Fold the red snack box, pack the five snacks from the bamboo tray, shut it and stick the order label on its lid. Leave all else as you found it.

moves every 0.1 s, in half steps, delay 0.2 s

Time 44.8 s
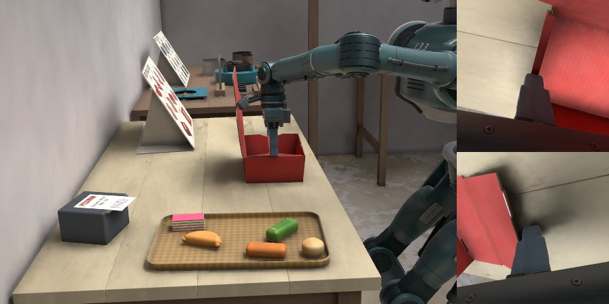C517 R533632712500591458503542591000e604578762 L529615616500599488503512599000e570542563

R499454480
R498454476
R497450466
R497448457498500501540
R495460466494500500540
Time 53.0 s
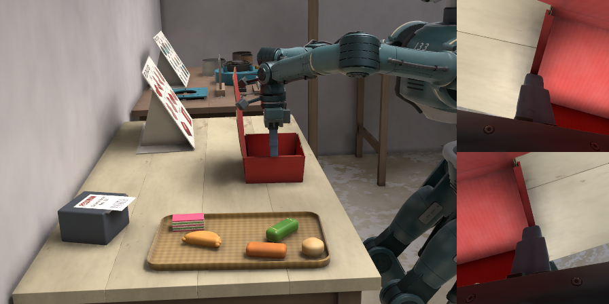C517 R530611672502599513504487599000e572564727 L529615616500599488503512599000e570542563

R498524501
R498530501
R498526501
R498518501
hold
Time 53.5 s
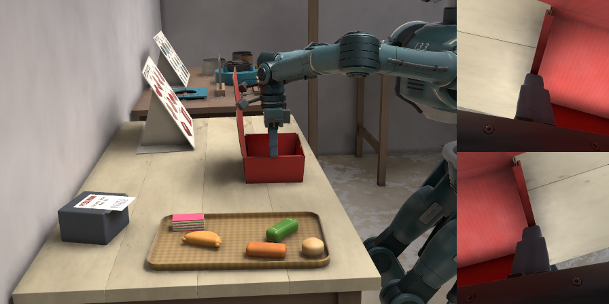C517 R530614672502599512504488599000e572566727 L529615616500599488503512599000e570542563

hold
R496476501487500499500
R496444501475500500500
R496446501480500503500
R498478501
hold
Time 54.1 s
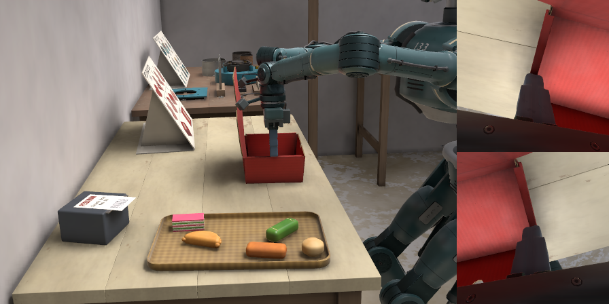C517 R530611672502600506504494600000e574565730 L529615616500599488503512599000e570542563

hold
L502480506514502498500
L503446510524504498500
L500444506520502499500
hold
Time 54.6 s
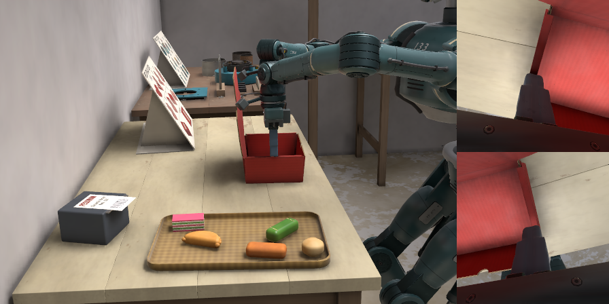C517 R530606672501600501504499600000e574564731 L529614616501600491504509600000e571542561

hold
hold
hold
hold
hold
L502502499
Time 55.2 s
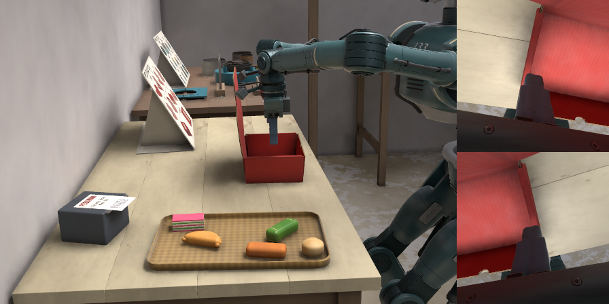C517 R530606672501600501504499600000e574564731 L529607617501600500505500600000e573540558

hold
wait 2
R500478537 L500510500500500500528
R497456575 L500520500
R494446597e532462560 L498524501
R493446597e535454555 L498526501
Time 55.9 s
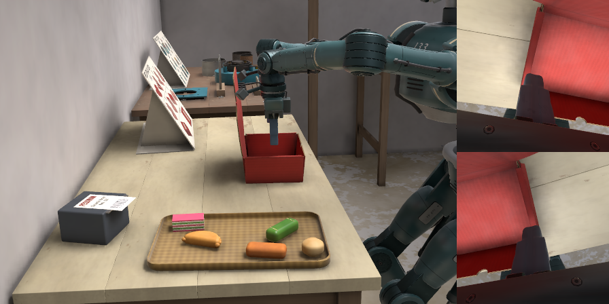C517 R530605674501600501504499600000e575563733 L529608617501600500505500600000e573540557

R486450597e530462544 L501536502
R480454598e531472537 L504546501
R477456599e524464527 L502550499
R475460600e522468521 L501560496498500501483e495522503
R473464600e520478520 L502562493
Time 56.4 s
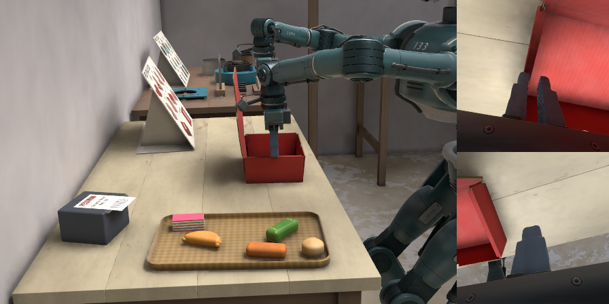C517 R527591700501600500504500600000e583554746 L529615618501600500505500600017e572544558

R473472600e514486515 L502562493
R473472600e511484510
R492506500 L494506500499500498500
L494506502499500498507
hold
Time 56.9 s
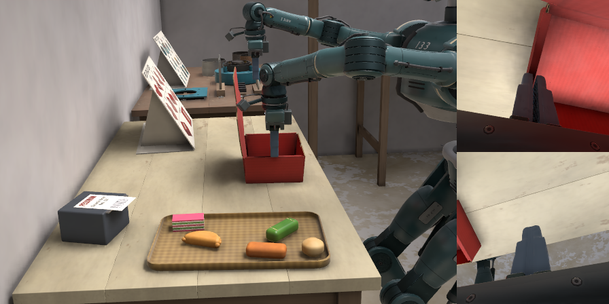C517 R522580726501600500504500600000e588548751 L529615616499600498504502600002e572543558

hold
hold
R499502498 L499506498
L499504498
L499502498
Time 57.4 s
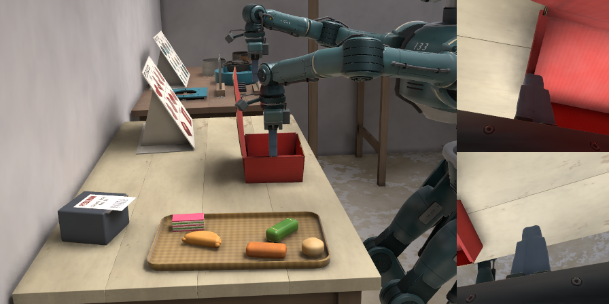C517 R522583722501600501504499600000e588549751 L528615617500600498505502600000e572543559

hold
L500500500500500500493
L501498498
L501494498500500500526
L501490496502500499500
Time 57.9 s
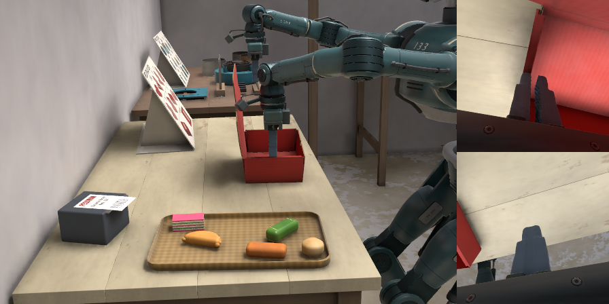C517 R522583721501600501504499600000e588549751 L528615617500600498504502600004e572543559

L503486495504500499500
L500486494
L499488496
hold
L500498500
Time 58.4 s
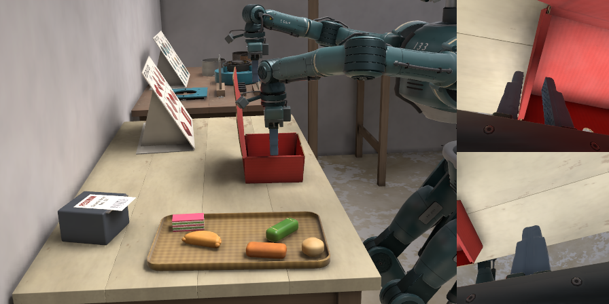C517 R522583721501600501504499600000e588549751 L529613616500600500504500600025e573542557

hold
hold
hold
L499524502
L499546504
L499558504
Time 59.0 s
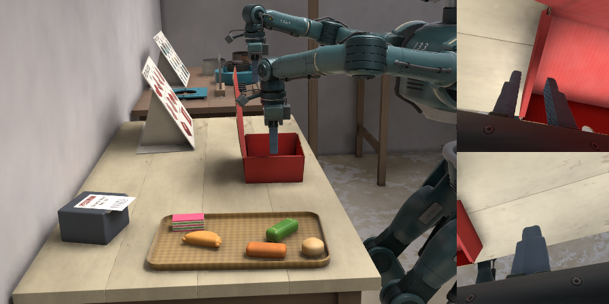C517 R522583721501600501504499600000e588549751 L528612615500600500504500600030e573542556

L501552502
L501534502
hold
hold
L500500500500500500470
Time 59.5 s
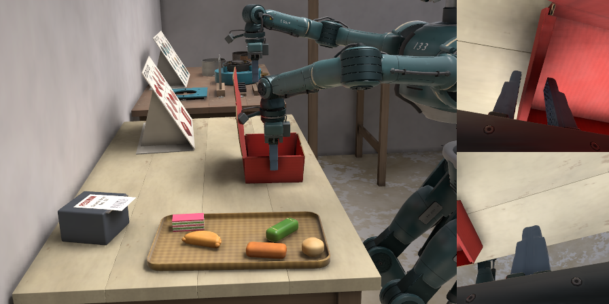C517 R522583721501600501504499600000e588549751 L528623616500600500504500600030e571548558

hold
hold
hold
hold
hold
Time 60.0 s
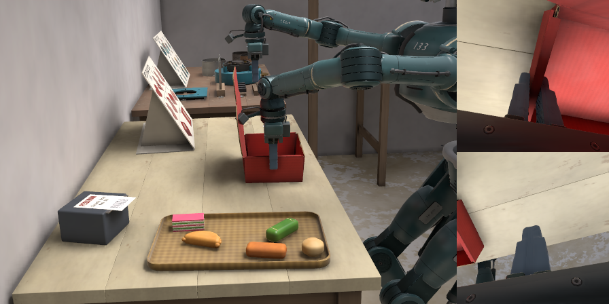C517 R522583721501600501504499600000e588549751 L528623616500600500504500600009e571548558

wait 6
L483498474
L465498447500498500500
L452500426500494500500e510502475
L446500419500494500500e507506480
L444498413500492500500e509504479
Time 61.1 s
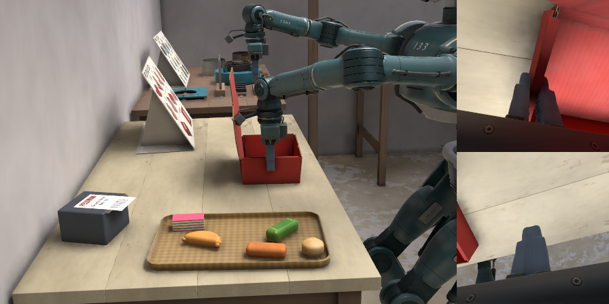C517 R522583721501600501504499600000e588549751 L525623611500600500504500600009e572548556

L450498414500494500500e508508481
L448498414499494502500
L447502417501494502500
L449502424500494500500
L455500431500494500500
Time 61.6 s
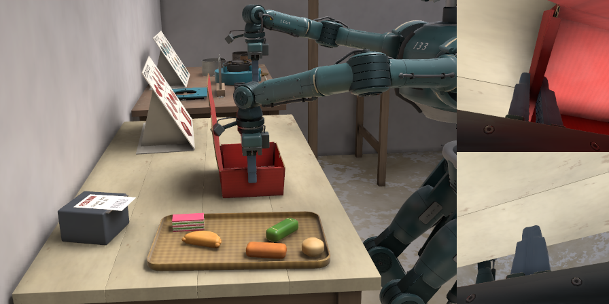C517 R522583721501600501504499600000e588549751 L511623588501600500498500600009e574550551

L471500454
L485502475499498502515
L494502491498500501513
hold
hold
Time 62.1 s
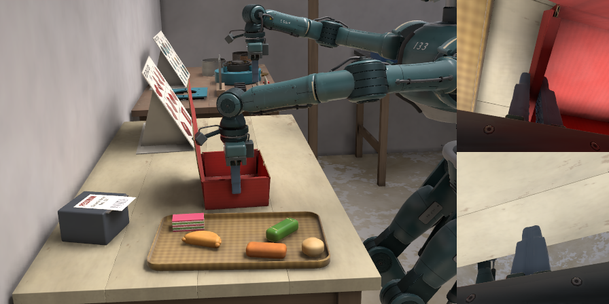C517 R522583721501600501504499600000e588548751 L502623574500600501495499600011e572554553

L500494500
L501458502
L501426502
L500438500
L501476498
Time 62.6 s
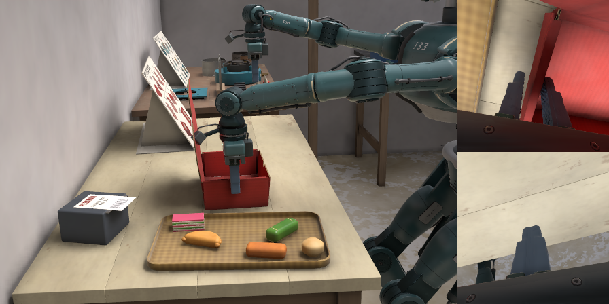C517 R522583721501600501504499600000e588548751 L502620573501600500495500600022e572553553

L499496498
hold
hold
L500500500500500500478
L500502500
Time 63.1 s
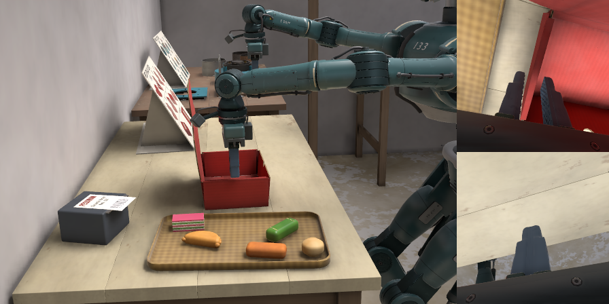C517 R522583721501600501504499600000e588548751 L502612573501600500494500600022e573549553

hold
hold
L500500500
hold
L500502500
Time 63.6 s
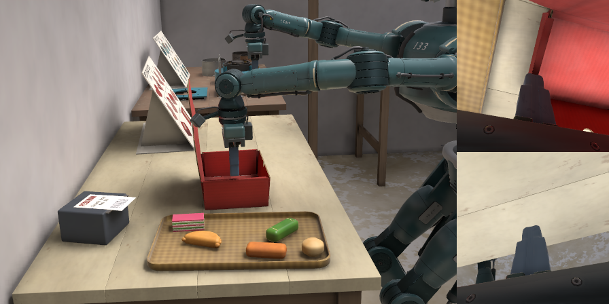C517 R522583721501600501504499600000e588548751 L502612573501600500495500600000e573549553

L500510500
L502522499
L502526499
L502518499
L500480500
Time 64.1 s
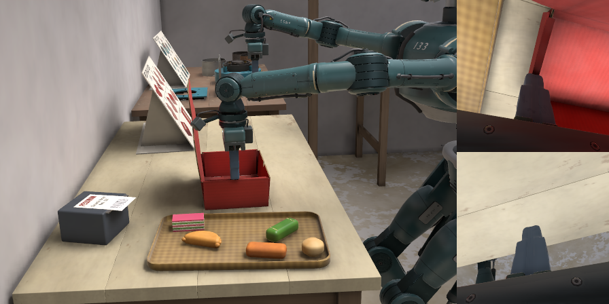C517 R522583721501600501504499600000e588548751 L502615573500600500495500600000e573550553

L499444502
L497442503
L501472502
hold
hold
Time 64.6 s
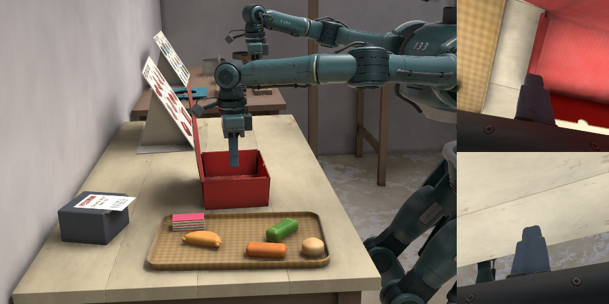C517 R522583721501600501504499600000e588549751 L502606574500600500494500600000e573547553

R494482557 L535470505500500500540
R489470608 L571438510500500500540e545448434
R494474588 L587418510501500502540
R500492531 L581426510500500500540
R499500502 L551456505501500498540
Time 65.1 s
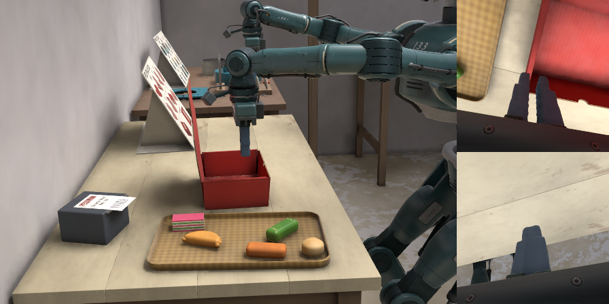C517 R520580732501600501504499600000e589547752 L509600575500600500495500600010e578542546

R498502501500500500500 L521482503501500498540
L505496503499500498540
L500500500499500498540
L500502500500500500540
L500502500500500500540
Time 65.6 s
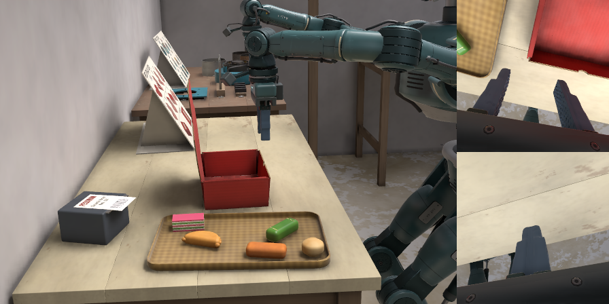C517 R520579737501600500504500600000e590546753 L520590576500600500494500600055e584536539

L500500500500500500537
hold
B503504501
B508510503
B515517505
